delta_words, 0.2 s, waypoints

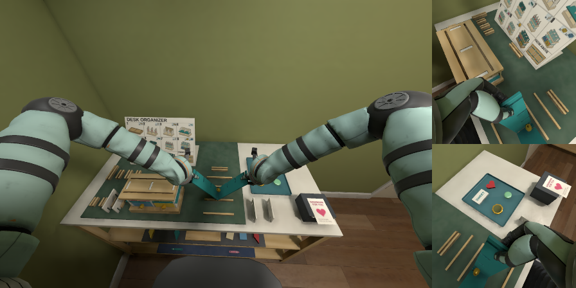R 123 543 354, -60 70 38, 77 64 4, 1, tips 12 32 104, 17 45 105, 3 46 106. L -90 545 361, 61 69 39, 77 -63 -10, 1, tips 12 -32 104, 17 -46 105, 3 -46 105. Base. Camera 1543, 0 68 73, 100 0 0

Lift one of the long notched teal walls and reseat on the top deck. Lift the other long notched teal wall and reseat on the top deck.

R down 1 away 2 tipaway 0 close 1t502515494i499492497m501494497 L down 1 away 2 tipaway 0 close 1t502485494i500509497m500506497 B500500500
